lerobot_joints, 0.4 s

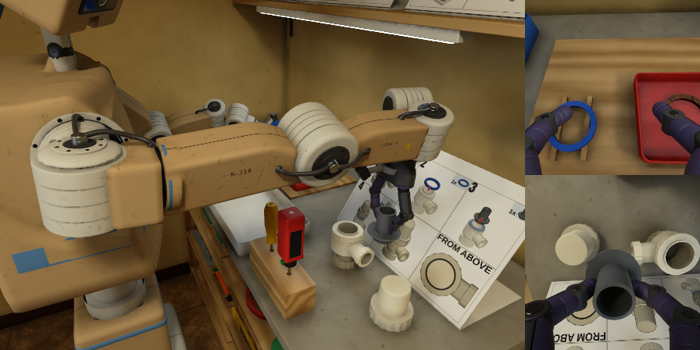R joints 85 0 15 10 -74 -105 -13, 540 -224 192, 0 0 -100, 8 100 0, 28, tips 0 -21 145, 0 23 146. L joints 34 30 -14 75 -34 -48 140, 620 391 78, 73 3 -68, 4 -100 0, 81, tips 0 49 146, 0 -49 147. Torso joints 572. Base. Camera 64 -688 624, 36 81 -47, 91 -41 -1
{"right_j1.pos": 84.9, "right_j2.pos": 0.2, "right_j3.pos": 15.0, "right_j4.pos": 9.9, "right_j5.pos": -74.4, "right_j6.pos": -105.3, "right_j7.pos": -13.1, "right_grip.pos": 22, "right_thumb_x.pos": 0.0, "right_thumb_y.pos": -21.5, "right_thumb_z.pos": 145.1, "right_index_x.pos": 0.0, "right_index_y.pos": 23.4, "right_index_z.pos": 145.9, "left_j1.pos": 33.5, "left_j2.pos": 29.7, "left_j3.pos": -13.7, "left_j4.pos": 75.1, "left_j5.pos": -34.2, "left_j6.pos": -47.6, "left_j7.pos": 140.4, "left_grip.pos": 65, "left_thumb_x.pos": 0.0, "left_thumb_y.pos": 49.1, "left_thumb_z.pos": 145.9, "left_index_x.pos": 0.0, "left_index_y.pos": -48.9, "left_index_z.pos": 146.7, "t1.pos": 571.7, "forward.pos": 0.0, "left.pos": 0.0, "turn_left.pos": 0.0}

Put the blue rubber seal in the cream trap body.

{"right_j1.pos": 85.0, "right_j2.pos": 0.2, "right_j3.pos": 15.0, "right_j4.pos": 9.9, "right_j5.pos": -74.4, "right_j6.pos": -105.3, "right_j7.pos": -13.1, "right_grip.pos": 11, "right_thumb_x.pos": 0.0, "right_thumb_y.pos": 6.2, "right_thumb_z.pos": 132.2, "right_index_x.pos": 0.0, "right_index_y.pos": -17.9, "right_index_z.pos": 123.1, "left_j1.pos": 30.0, "left_j2.pos": 33.3, "left_j3.pos": -12.6, "left_j4.pos": 69.7, "left_j5.pos": -28.2, "left_j6.pos": -35.8, "left_j7.pos": 135.0, "left_grip.pos": 65, "left_thumb_x.pos": 0.0, "left_thumb_y.pos": 49.3, "left_thumb_z.pos": 145.8, "left_index_x.pos": 0.0, "left_index_y.pos": -49.2, "left_index_z.pos": 146.7, "t1.pos": 571.7, "forward.pos": 0.1, "left.pos": 0.0, "turn_left.pos": 0.0}
